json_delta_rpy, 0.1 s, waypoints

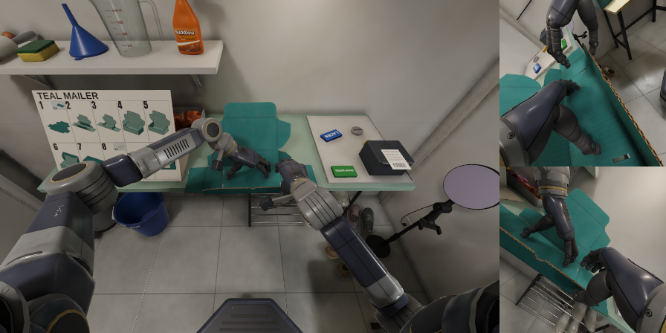R 487 -102 56, 37 5 -93, 92 13 37, 53, tips 14 17 124, 21 85 125, 4 85 125, -12 86 121, -27 88 109. L 543 8 9, 1 1 -100, -8 100 1, 96, tips 15 19 119, 21 -116 118, 1 -120 116, -13 -118 115, -28 -115 95. Base. Head 0 49. Camera 110 0 562, 66 0 -75, 0 -100 0

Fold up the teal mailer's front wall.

{"right": {"position": {"x": -16.3, "y": -4.6, "z": -5.1}, "rotation": {"roll": 0.5, "pitch": -2.9, "yaw": 1.5}, "grip": 0.60, "thumb": {"thumb_x": 1.0, "thumb_y": -7.0, "thumb_z": 0.0}, "index": {"index_x": 0.4, "index_y": -0.8, "index_z": 0.6}, "middle": {"middle_x": 0.0, "middle_y": 0.3, "middle_z": 0.9}, "ring": {"ring_x": 0.0, "ring_y": -0.6, "ring_z": 0.0}}, "left": {"position": {"x": -3.1, "y": 1.5, "z": -8.3}, "rotation": {"roll": 1.2, "pitch": 0.3, "yaw": 0.3}, "thumb": {"thumb_x": 0.0, "thumb_y": -0.9, "thumb_z": 0.3}, "index": {"index_x": 0.0, "index_y": 1.0, "index_z": -0.2}, "middle": {"middle_x": 3.2, "middle_y": 3.3, "middle_z": 2.3}, "ring": {"ring_x": 0.0, "ring_y": -0.2, "ring_z": 0.2}, "little": {"little_x": 0.0, "little_y": -0.5, "little_z": 0.5}}, "base": {"forward": -0.3, "left": 0.0, "turn_left": 0.0}, "head": {"pan": 0.6, "tilt": 0.0}}
